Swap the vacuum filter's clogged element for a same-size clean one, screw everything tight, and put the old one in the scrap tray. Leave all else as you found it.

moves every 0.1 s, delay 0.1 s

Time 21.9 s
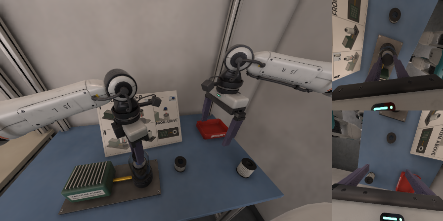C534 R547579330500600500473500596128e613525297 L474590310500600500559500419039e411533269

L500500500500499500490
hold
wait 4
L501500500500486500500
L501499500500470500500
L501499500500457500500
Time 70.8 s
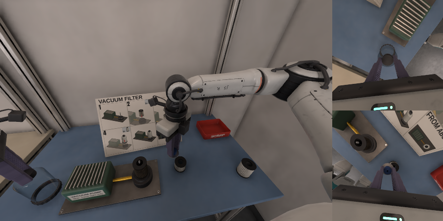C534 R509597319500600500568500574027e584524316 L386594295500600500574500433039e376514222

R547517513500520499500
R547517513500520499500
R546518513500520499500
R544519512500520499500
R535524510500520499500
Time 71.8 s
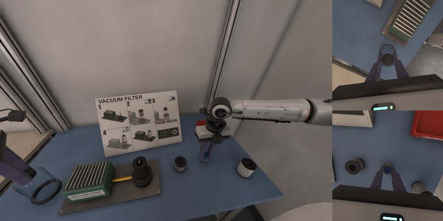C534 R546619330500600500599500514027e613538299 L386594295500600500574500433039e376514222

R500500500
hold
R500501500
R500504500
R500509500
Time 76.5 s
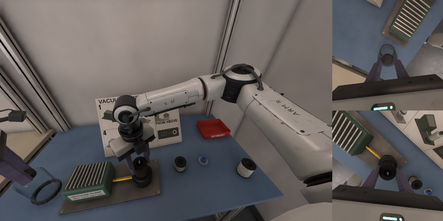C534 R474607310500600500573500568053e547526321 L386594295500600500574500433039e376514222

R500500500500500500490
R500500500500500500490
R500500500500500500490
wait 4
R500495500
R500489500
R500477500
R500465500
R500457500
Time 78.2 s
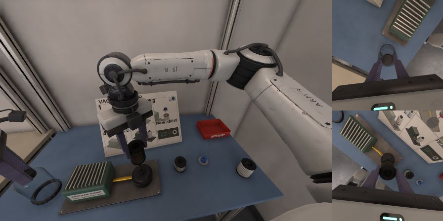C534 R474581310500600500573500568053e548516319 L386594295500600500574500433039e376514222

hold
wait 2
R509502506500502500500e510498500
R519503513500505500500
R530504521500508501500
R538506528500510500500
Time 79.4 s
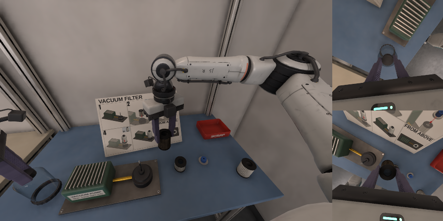C534 R500585328500600500587501550053e575520318 L386594295500600500574500433039e376514222

R542507530500511499500e531508491
R542507530501511499500
R542507531501511499500
R542507530500511500500
R542507530500511500500
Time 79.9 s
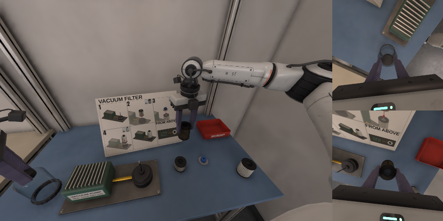C534 R523589345500600500595500531053e591524313 L386594295500600500574500433039e376514222

R542507530501511499500
R541507530501511499500e514504492
R542507530500511500500e511502493
R542506531500511500500
R542507531501510499500
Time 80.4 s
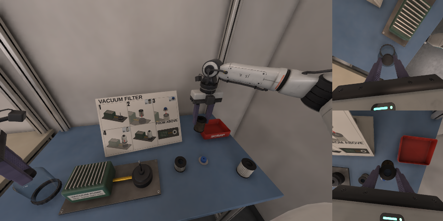C534 R546593361500600499599501511053e600528309 L386594295500600500574500433039e376514222

R541507530501510499500
R542507530501511499500
R540506529501511500500
R532506523501508500500
R522504517501506499500
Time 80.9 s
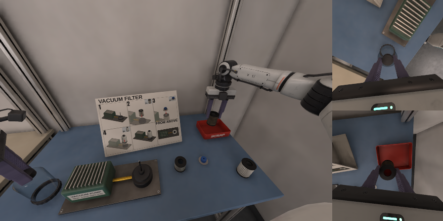C534 R569597377499600499600500490053e600531309 L386594295500600500574500433039e376514222

R511501509
hold
hold
R500500500
R500502501
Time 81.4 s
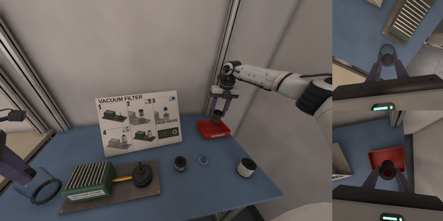C534 R575598381500600500599500485053e599531310 L386594295500600500574500433039e376514222

R500509500
R499518500
R500529500
R500536500
R500534500
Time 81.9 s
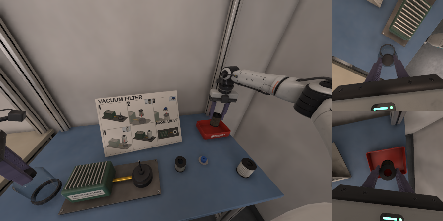C534 R575605382500600500599500485053e599534311 L386594295500600500574500433039e376514222

R500527500e499507501
R500516500e499503501
R500508500500500500525e500502499
R500503500e500501499
Re499498500
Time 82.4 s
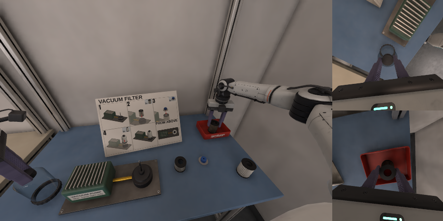C534 R575618381500600500599500485053e598538311 L386594295500600500574500433039e376514222

hold
R500500500
hold
hold
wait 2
R500490500
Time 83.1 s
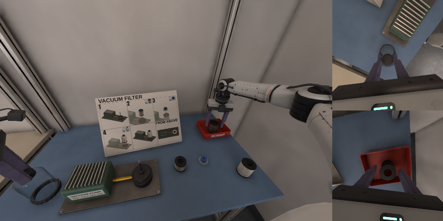C534 R575618382500600500599500485078e598537311 L386594295500600500574500433039e376514222

R500480499
R501473493
R503472485500500500522
R506481471
R509492458
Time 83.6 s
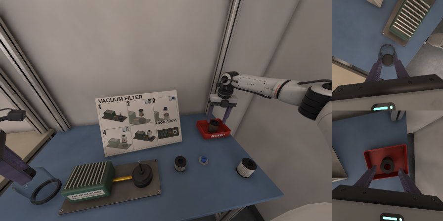C534 R575607378500600500599500485078e602534308 L386594295500600500574500433039e376514222

R510499450500501500500
R511501447
R511502446499501501500
R511503445
R510503446
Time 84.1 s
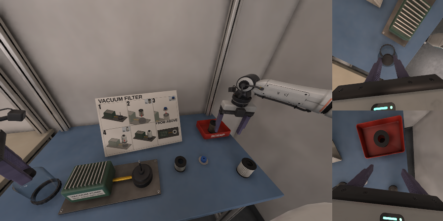C534 R580605352500600501599500484100e621538289 L386594295500600500574500433039e376514222

R510503446
R510503446498501500500
R510503448
R509502458e508515463
R506502470e505512472
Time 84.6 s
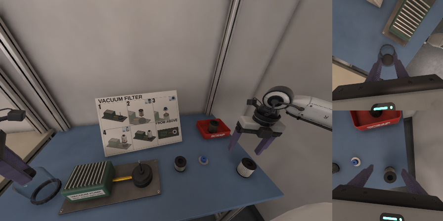C534 R586607324500600501599500483100e632545264 L386594295500600500574500433039e376514222

R503501484
hold
hold
hold
R501508499500500500488
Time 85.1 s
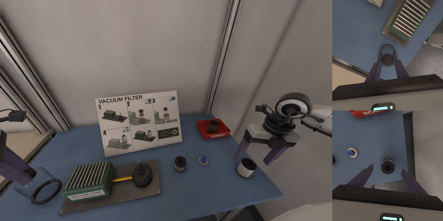C534 R587607316500600500599500483100e633549256 L386594295500600500574500433039e376514222

R501516499
R501522500
R500525500
R500519500
R500510500500500500460
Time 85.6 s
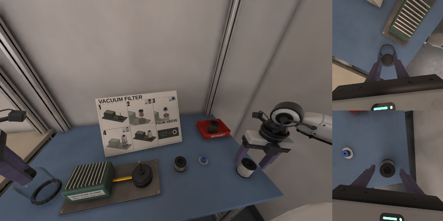C534 R588616315500600500599500483088e633548256 L386594295500600500574500433039e376514222

R500504501500500500460
R500501500500500500460
R500500500500500500490
R500500500500500500490
R500500500500500500490
hold
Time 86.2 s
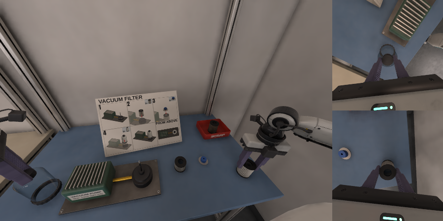C534 R588619315500600500599500483053e633548256 L386594295500600500574500433039e376514222

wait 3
R500493500
R500485500
R500471500e501505498
R500461500e500504502
R500464500500500500500e499502505
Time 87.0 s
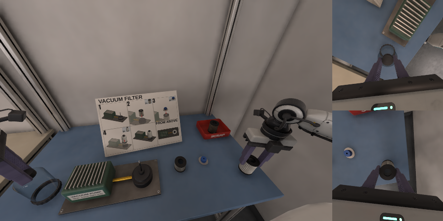C534 R588610315500600500599500483053e633548256 L386594295500600500574500433039e376514222

R500474500
R500486500
hold
hold
hold
R489498499500498500500
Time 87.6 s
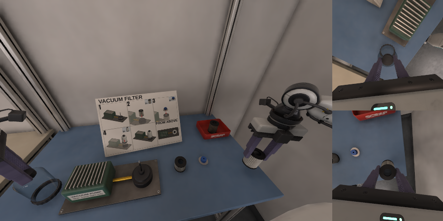C534 R588600315500600500599500483053e633549258 L386594295500600500574500433039e376514222

R475495499500496500500
R461492498500494500500
R452490497500492500500
R447490497500491500500
R446490497500491501500
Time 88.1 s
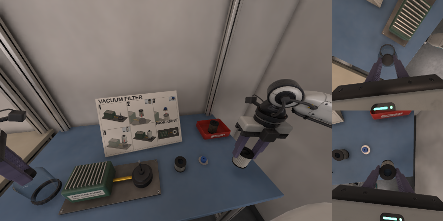C534 R572597315501600500600499491053e630544270 L386594295500600500574500433039e376514222

R446489497500492501500
R446489497499492501500e469476547
R445489497499491501500
R446489497500491501500
R446490497500491501500
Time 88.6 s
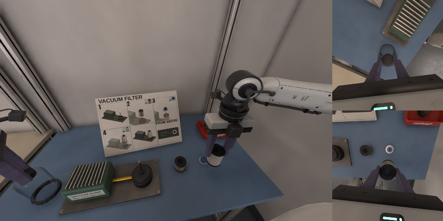C534 R543591313501600500600499508053e615531296 L386594295500600500574500433039e376514222

R447489497500491502500
R446489497500491502500e452480527
R446490497500492501500
R446489498500492501500
R446490498500491501500
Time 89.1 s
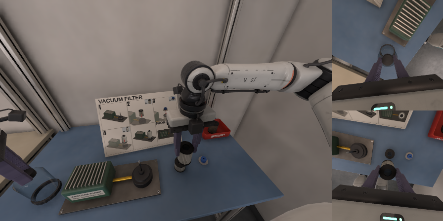C534 R514586311501600500597499524053e588521314 L386594295500600500574500433039e376514222

R448492497500492501500
R449494497501494501500e450490506
R451497498501497501500e453492502
R455500498e457496500
R465502499
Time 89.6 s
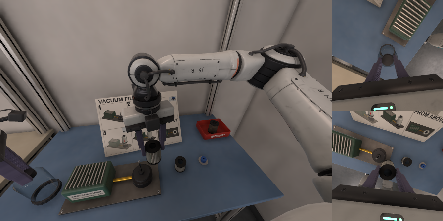C534 R485582310501600500593499536053e560516319 L386594295500600500574500433039e376514222

R476502500
R488502500
R496500500
hold
hold
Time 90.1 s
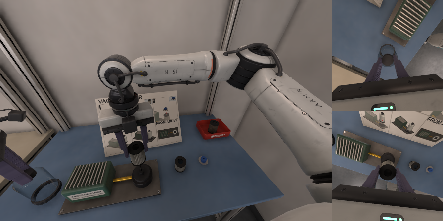C534 R474583309500600500593500536053e548516319 L386594295500600500574500433039e376514222

hold
hold
R500507501
R500516501
R500525500
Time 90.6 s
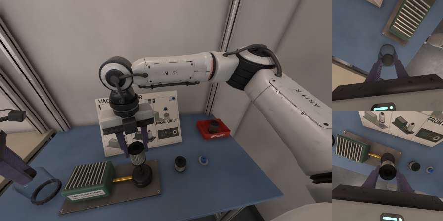C534 R474585310500600500593500536053e548516319 L386594295500600500574500433039e376514222

R501531501
R501534500
R500534500
R500527500
R500519500
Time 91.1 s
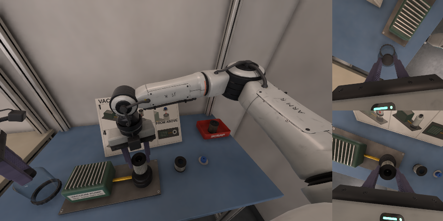C534 R474602310500600500593500536053e548524321 L386594295500600500574500433039e376514222

R500511500
R500507500
R500504500
Re499496499
hold
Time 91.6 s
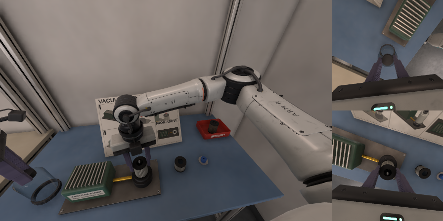C534 R474606310500600500593500536053e547528322 L386594295500600500574500433039e376514222

hold
R500501500500499500527
hold
hold
hold
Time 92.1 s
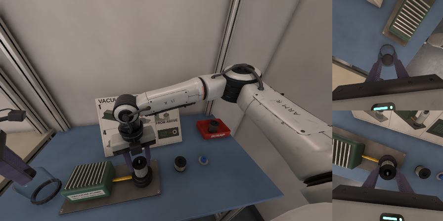C534 R474606310500600500593500536056e547526322 L386594295500600500574500433039e376514222

hold
hold
R500498500
R500491500
R501481500
R503471501
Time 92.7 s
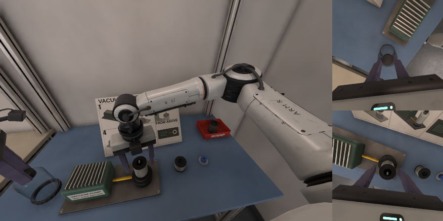C534 R474605310500600500593500536080e547526321 L386594295500600500574500433039e376514222

R507467502
R520474505
R534485509
R544493512
R549497514
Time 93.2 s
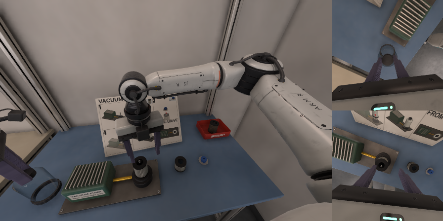C534 R483592312500600500593500536080e557520321 L386594295500600500574500433039e376514222

R550497514e551503493
R550498514e549502489
R550501514e547505486
R549506513
R545515513
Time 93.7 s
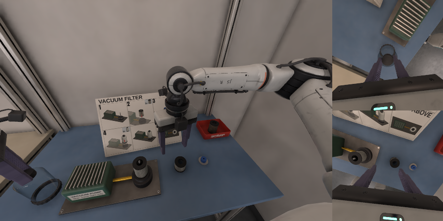C534 R509591320499600500593501536080e585523316 L386594295500600500574500433039e376514222

R542524512
R539531511
R538536511
R538540511
R537541510
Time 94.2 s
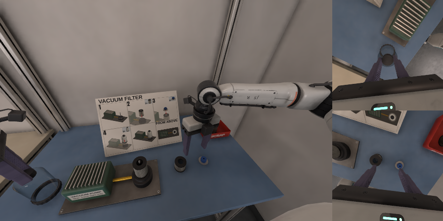C534 R532604326500600500593500536080e605533306 L386594295500600500574500433039e376514222

R530534508
R521524506
R510512503
R503504501
R500500500
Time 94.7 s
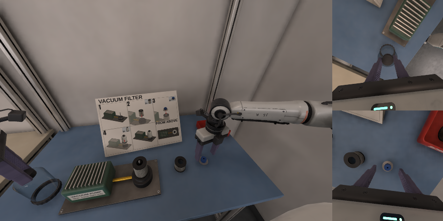C534 R546620329500600500593500536080e613539299 L386594295500600500574500433039e376514222

hold
R500500500500500500472
R500505500e500497500
R499510500
R499515500
R499517500
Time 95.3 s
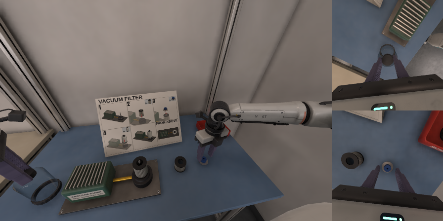C534 R546623330500600500593500536052e613539299 L386594295500600500574500433039e376514222

R500513500
R500507500500501500460
R500503500500501500460
R500500500501500500469
hold
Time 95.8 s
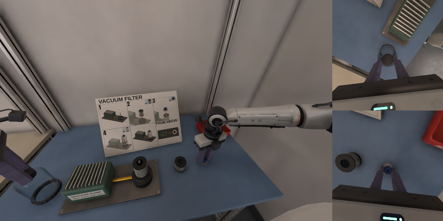C534 R546628330500600500593500536026e612540300 L386594295500600500574500433039e376514222

hold
hold
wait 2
R500494500500498500500
R500486500499495500500
R500473500499488500500
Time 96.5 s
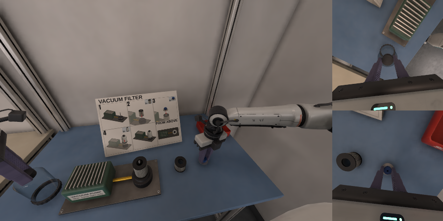C534 R546626329500600500593500538026e612540300 L386594295500600500574500433039e376514222

R500463500500481500500
R500466500500481500500
R501476500500486500500
R500488500500493500500
R500496500
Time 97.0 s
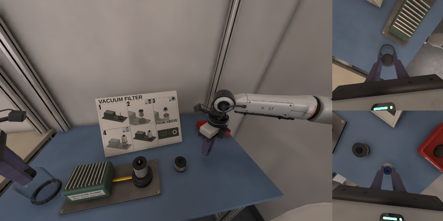C534 R546611330499600500579500562026e614537298 L386594295500600500574500433039e376514222

hold
hold
R490497497500496500500
R479493494500492500500
R468488491500489499500e478487520
R459484489500486500500
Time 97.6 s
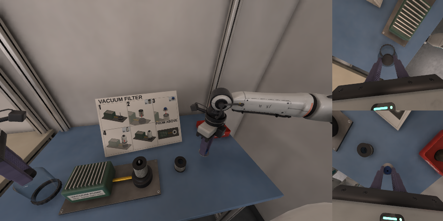C534 R542609328500600500574500567026e611536301 L386594295500600500574500433039e375514222

R454483487500484500500
R453483487499483501500
R454483487499483501500
R455483487500484501500
R454483487500484500500e457486516
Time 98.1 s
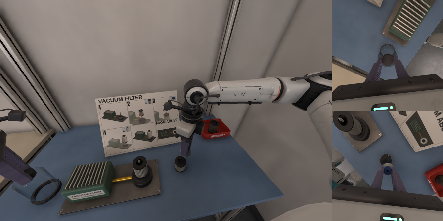C534 R518600322500600500552500586026e592528314 L386594295500600500574500433039e376514222

R454483487500483500500e455486513
R454485487500483501500e456487509
R455488487500483501500e457492507
R457492488500483501500e457497505
R459498489500483501500e459498502
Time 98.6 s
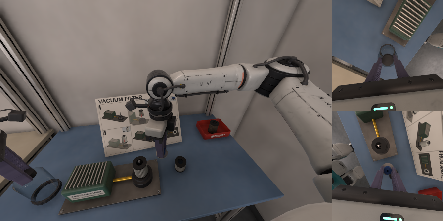C534 R493592315501600500522500597026e567522320 L386594295500600500574500433039e376514222

R462502490500483501500
R468504491500485501500
R480506494500491501500
R491506497501496501500
R497504499
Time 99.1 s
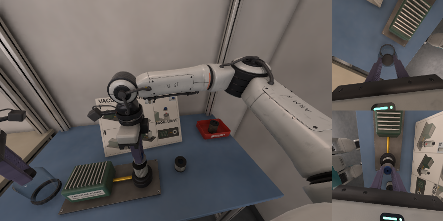C534 R475592310500600500495500600026e549522321 L386594295500600500574500433039e376514222

R499501500
hold
hold
R501501500
R501502500
R501504501
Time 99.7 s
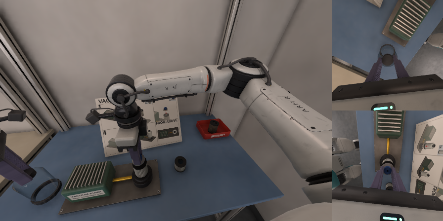C534 R474593310500600500494500600026e548523321 L386594295500600500574500433039e376514222

R501506501
R501507500
R500506500
R500504500
R500503500
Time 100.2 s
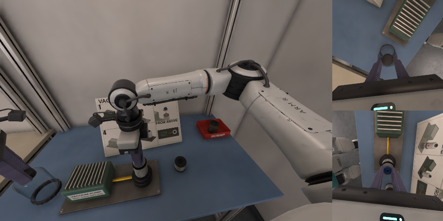C534 R474597310500600500494500600026e549524321 L386594295500600500574500433039e376514222

hold
hold
R500502500500518500500
R500502500500538500500
R500502500500549500500
R500502500500553500500e499492498
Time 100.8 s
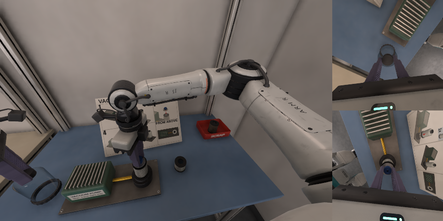C534 R474597310500600500530500595026e548524321 L386594295500600500574500433039e376514222

R500502500499555500500
R500502500499556500500
R500502501500556500500e500492498
R500502501500557500500
R500502501500557500500
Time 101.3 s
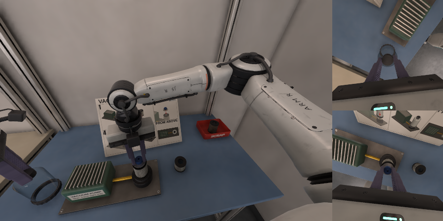C534 R474597310500600500597500524026e548520320 L386594295500600500574500433039e376514222

R501501501500556500500e500490497
R501501501500556500500
R501501500500556500500
R501501501500556500500e499489496
R501501500500556500500
